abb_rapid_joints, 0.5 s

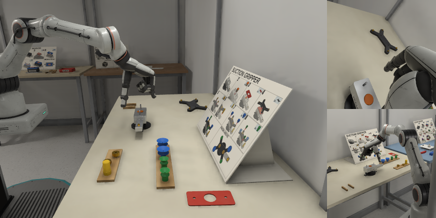R joints 34 43 58 16 79 -102, 732 -281 979, 2 1 -100, 83 56 3, 99, tips 22 -15 175, 22 148 176, 9 62 106, -14 57 94, -30 55 85. Torso joints 455. Base. Camera 696 -1262 1253, 13 94 -31, 99 -15 -2
MoveAbsJ [33.6,42.7,58.5,16.0,79.4,-101.6], vmax, fine, tool0;
g_MoveTo 99.3;
Set_thumb [21.7,-15.4,175.3];
Set_index [21.6,148.3,176.2];
Set_middle [9.1,62.0,106.5];
Set_ring [-13.8,56.8,93.8];
Set_little [-30.1,55.4,84.6];
Set_torso [455.0];
Set_base [0.0,0.0,0.0];

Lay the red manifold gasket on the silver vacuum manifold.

MoveAbsJ [35.6,34.3,72.0,18.9,75.9,-105.7], vmax, fine, tool0;
g_MoveTo 99.5;
Set_thumb [21.6,-15.6,175.6];
Set_index [21.5,148.4,176.1];
Set_middle [9.2,62.3,105.9];
Set_ring [-13.9,57.2,93.8];
Set_little [-29.8,55.5,84.1];
